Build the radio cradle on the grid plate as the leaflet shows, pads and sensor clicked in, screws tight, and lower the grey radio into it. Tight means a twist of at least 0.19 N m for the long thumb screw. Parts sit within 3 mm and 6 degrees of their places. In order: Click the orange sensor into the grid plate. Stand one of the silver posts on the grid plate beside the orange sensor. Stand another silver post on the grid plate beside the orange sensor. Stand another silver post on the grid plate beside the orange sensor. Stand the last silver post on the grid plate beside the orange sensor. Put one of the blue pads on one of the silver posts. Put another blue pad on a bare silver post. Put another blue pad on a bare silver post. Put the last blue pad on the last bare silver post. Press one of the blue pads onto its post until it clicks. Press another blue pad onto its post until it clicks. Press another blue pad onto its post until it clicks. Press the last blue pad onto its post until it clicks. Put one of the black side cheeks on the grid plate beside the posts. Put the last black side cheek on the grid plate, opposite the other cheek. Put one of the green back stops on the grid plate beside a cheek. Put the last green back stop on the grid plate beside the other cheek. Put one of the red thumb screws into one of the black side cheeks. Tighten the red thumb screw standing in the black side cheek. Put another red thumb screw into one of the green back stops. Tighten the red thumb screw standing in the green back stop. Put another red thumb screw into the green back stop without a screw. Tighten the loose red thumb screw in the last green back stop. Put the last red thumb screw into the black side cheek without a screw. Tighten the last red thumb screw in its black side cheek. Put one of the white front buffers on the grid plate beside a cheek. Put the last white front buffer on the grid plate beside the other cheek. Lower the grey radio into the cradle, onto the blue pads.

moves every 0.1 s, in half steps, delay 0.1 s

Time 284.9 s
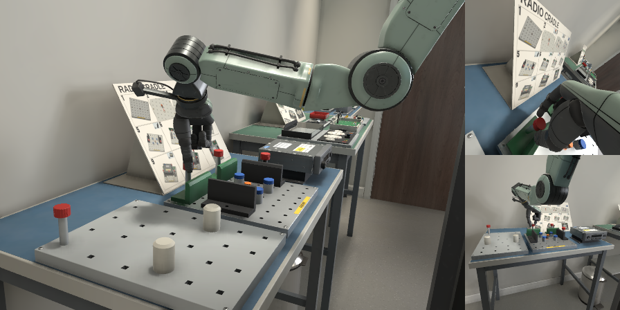C514 R478557462502600499508500600013t510533649i531577650m508554583r487550574e563504416

Rt503512499i498489498
Rt511514498i492486496
Rt513514498i492486496
Rt514509499i494490496
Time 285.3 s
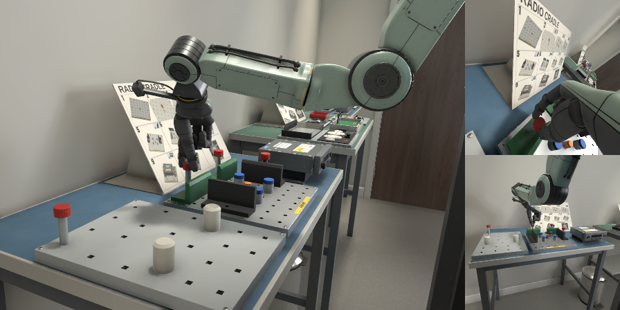C514 R478557462502600499508501600000t505543649i536567650m508554583r487550574e563504416

Rt515509499i494490496
Rt515510498i493490495
R500502500t515511496i493489494
Rt515513496i493488494
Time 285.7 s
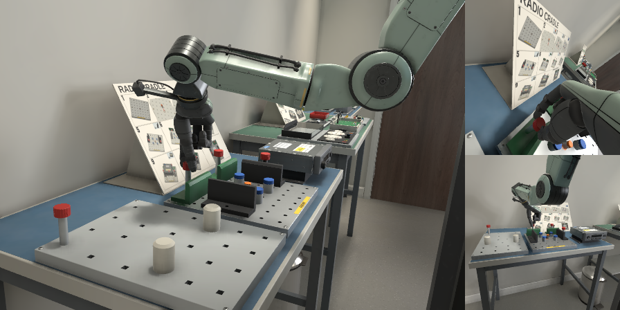C514 R478557462502600499508500600003t508539649i533569650m508554583r487550574e563504416

Rt514514495i494487494
Ri495486495
Rt511517495i496485495
hold
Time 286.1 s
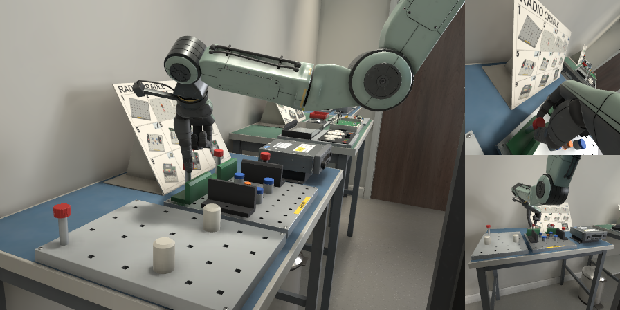C514 R478557462502600499508500600009t517536649i525573650m508554583r487550574e563504416

Rt503498499i498503499
Rt501495499i499505499
Rt499496500i502504500
Rt492499500i507502501
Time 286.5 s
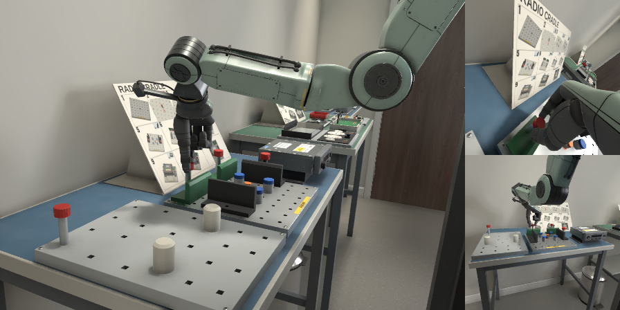C514 R478557462502600499508500600014t521533649i521576649m508554583r487550574e563504416

Rt485504500i514497500
Rt483509500i515492500
Rt489509500i510491500
Rt499511500i501490499
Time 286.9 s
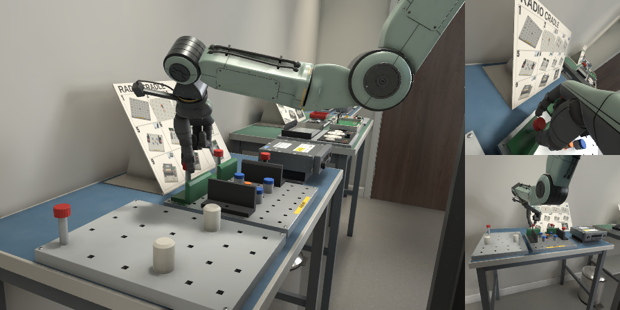C514 R478557462502600499508500600011t507535649i535575650m508554583r487550574e563504416

Rt509513499i494487497
Rt513515498i492485495
Rt514509499i493489496
Rt514509499
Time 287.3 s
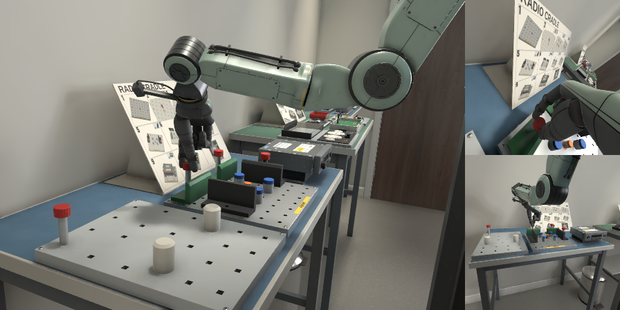C514 R478557462502600499508500600000t505543649i536566650m508554583r487550574e563504416

Rt514509498i493490495
Rt515511497i493489495
Rt515513496i493489494
Rt514513495i493488494
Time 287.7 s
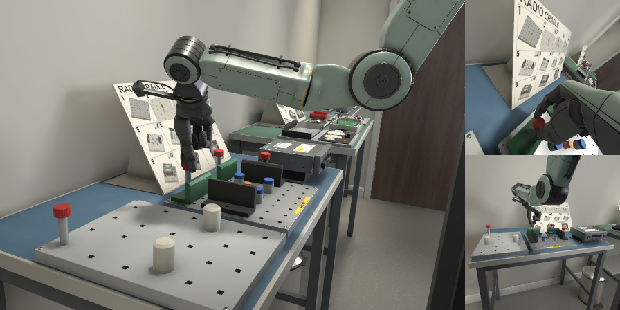C514 R478557462502600499508500600005t511538649i531570650m508554583r487550574e563504416

Rt513515494i494486494
Rt512516495
Rt510518495i499484495
Rt503500500i498502500
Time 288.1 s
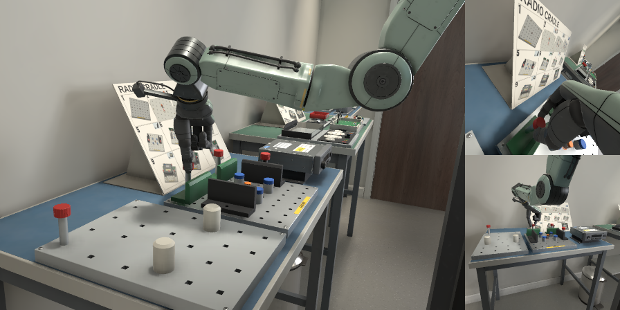C514 R478557462502600499508500600010t519535649i523573650m508554583r487550574e563504416

Rt501497499i498505500
Rt500496499
Rt495498500i504502500
Rt488501500i512499500
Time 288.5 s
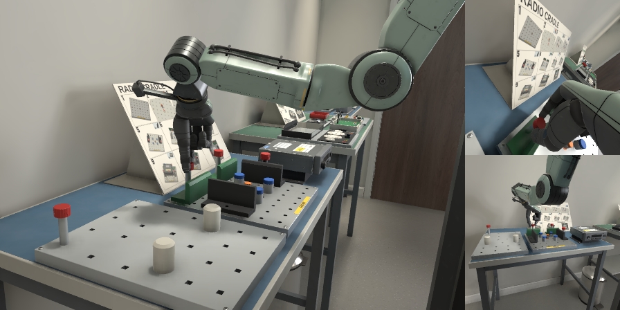C514 R477557462502600499508500600015t521532648i521578650m508554583r487550574e563504416

Rt484507500i516494500
Rt486509500i514492500
Rt495510500i505491499
Rt505512499i496488497
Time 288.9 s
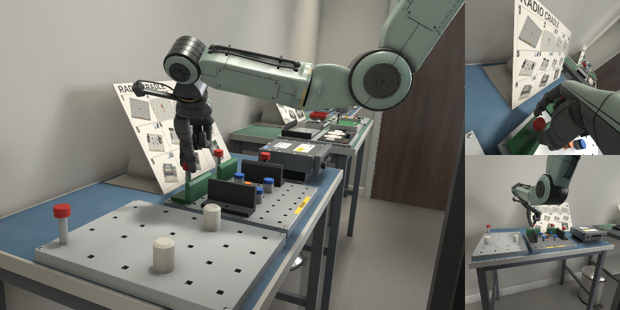C514 R478557462502600499508500600008t504537649i538573650m508554583r487550574e563504416

Rt512515498i491485495
Rt515509499i493489496
Rt514509499
Rt514509499i494490496
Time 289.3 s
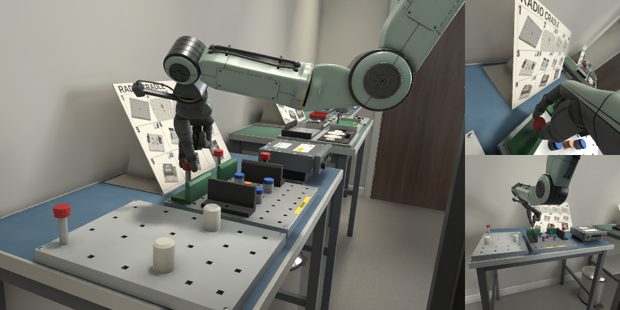C514 R478557462502600499508500600000t505542649i536567650m508554583r487550574e563504416

Rt514511497i493489495
Rt515512496i493489494
Rt514513495i493488494
Rt513514495i493487495
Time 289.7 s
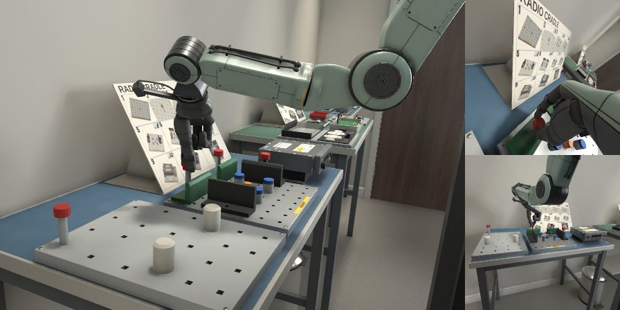C514 R478557462502600499508500600005t511538649i532570650m508554583r487550574e563504416

Rt512516495
Rt511517495i497485495
Rt504500500i497501500
Rt502498500i498503500
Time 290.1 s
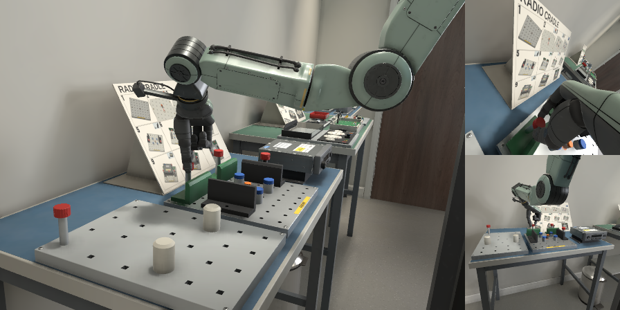C514 R478557462502600499508500600010t519535649i523574650m508554583r487550574e563504416

Rt501496499i499505499
Rt498497499i502503499
Rt491500500i509501500
Rt485505500i515496500
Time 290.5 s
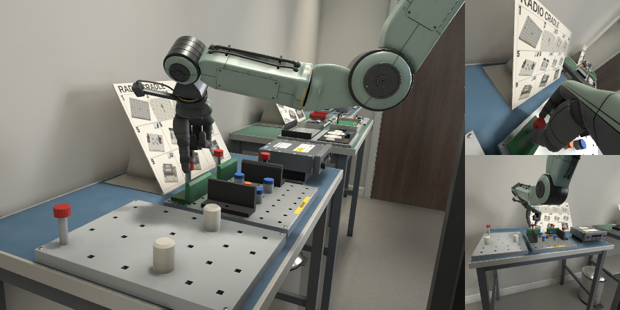C514 R478557462502600499508500600016t521531649i521578649m508554583r487550574e563504416

Rt484509500i515492500
Rt491509500i509491500
Rt501511500i499489499
Rt510514498i493486496
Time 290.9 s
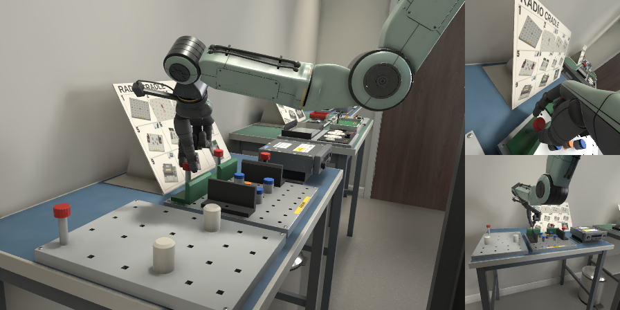C514 R478557462502600499508501600005t503539649i539571650m508554583r487550574e563504416

Rt512515498i491485495
Rt514509499i493490496
Rt514509499
Rt515510497i494490495
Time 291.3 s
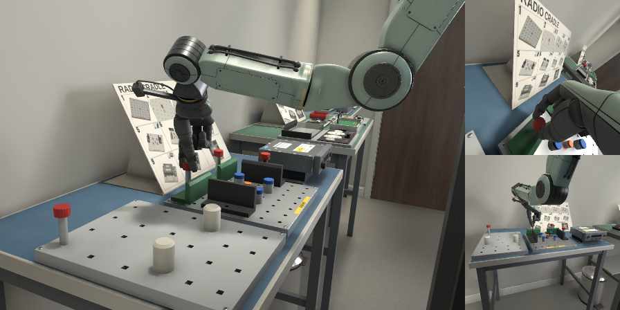C514 R478557462502600499508500600000t506542649i535567650m508554583r487550574e563504416

Rt514511497i493489495
Rt515513496i493488495
Rt513514495i493487494
Rt513515494i494486494
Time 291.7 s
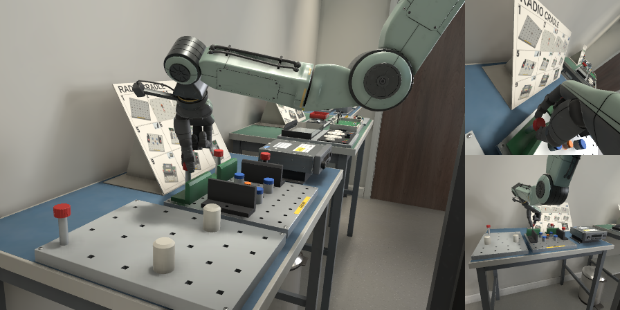C514 R478557462502600499508500600006t512537649i530571650m508554583r487550574e563504416

Rt512517494
Ri499485495
Rt502499500i498502500
Rt501496500i498505500
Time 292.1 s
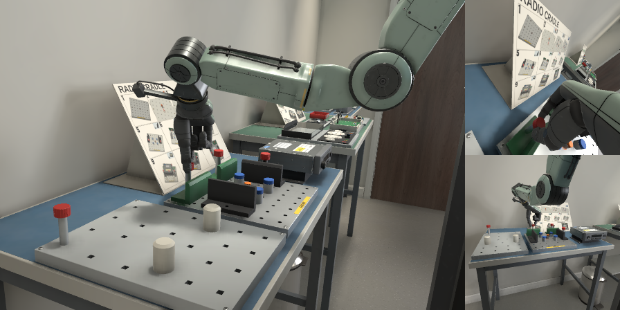C514 R478557462502600499508500600010t521535649i522574650m508554583r487550574e563504416

Rt499496500i500505500
R500500500t494498500i506502500
Rt487503500i513498500
Rt483508500i515493500
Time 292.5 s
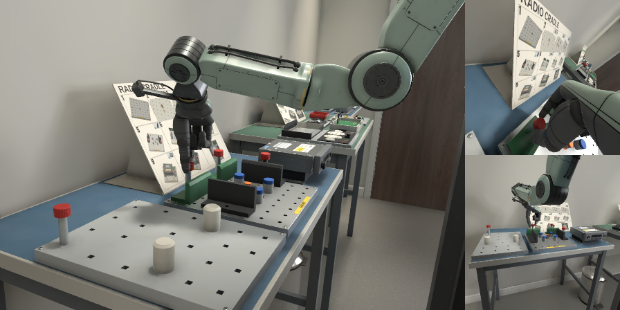C514 R478557462502600499508500600017t519531649i523578650m508554583r487550574e563504416

Rt487510499i511491499
Rt497510499i503490499
Rt507513499i495488497
Rt512514498i492485495
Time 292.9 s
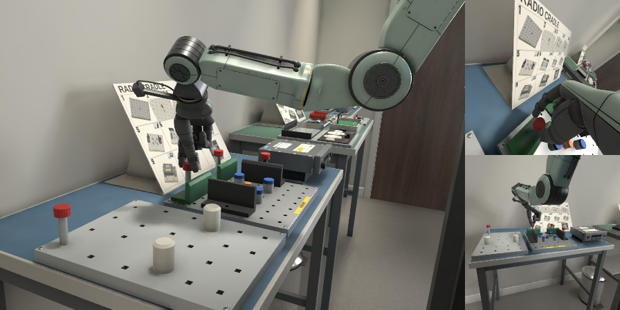C514 R478557462502600499508500600002t503541648i538569650m508554583r487550574e563504416

R500500500t514509499i493489496
Rt514508499i494490496
Rt514508499i494490496
Rt513510497i493489495
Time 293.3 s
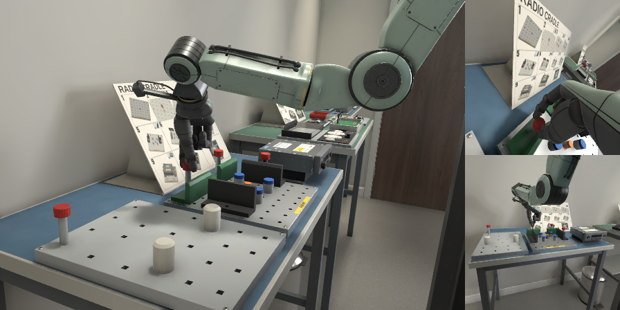C514 R478557462502600499508500600001t508541649i535568650m508554583r487550574e563504416

Rt514511496i493489494
Rt514513495i493488494
Rt513514495i494486494
Rt512516495i495485495
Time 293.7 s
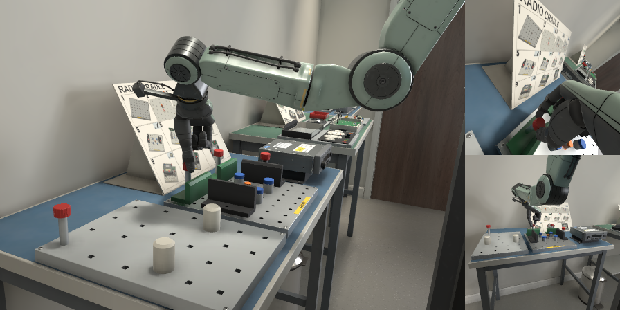C514 R478557462502600499508501600007t513537649i529572650m508554583r487550574e563504416

Rt511517495
Rt504500500i498501500
Rt502497500i499504500
Rt501496500i499505500
